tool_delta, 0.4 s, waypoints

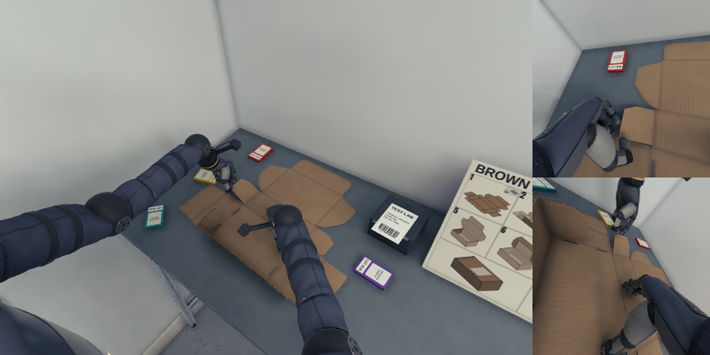R -36 790 580, 1 100 3, -19 -3 98, 96, tips 16 -11 122, 21 106 124, 4 106 125, -13 107 122, -28 104 102. L -175 773 759, 21 93 -32, -9 -30 -95, 13, tips 17 -27 106, 18 -65 105, 7 -44 74, -10 -40 66, -22 -39 59. Base. Camera 1655, -6 69 72, 100 9 0

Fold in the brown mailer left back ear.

R502493520503500499500t501502501i500500500m502496501r500500500l500500500 L539534492501495500497t500500500i501505501m500500500r500500499l500500500 B500500500
